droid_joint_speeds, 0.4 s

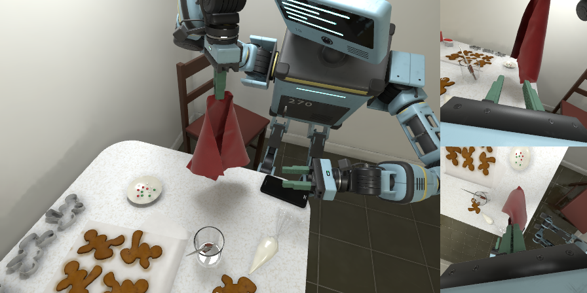R joints 163 39 -89 75 111 -115 -82, 535 -274 389, 10 2 -99, -82 -56 -10, 2. L joints 102 33 -71 103 -65 23 -43, 545 -62 166, 15 -98 -13, -99 -15 0, 40. Torso joints 276. Camera 1030 -127 722, -68 -19 -70, -30 95 4

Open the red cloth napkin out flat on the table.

[-0.04, 0.01, 0.06, 0.01, -0.03, -0.02, -0.38, 0.97, -0.01, -0.03, 0.03, -0.06, 0.03, 0.04, -0.05, 0.63, 0.000]
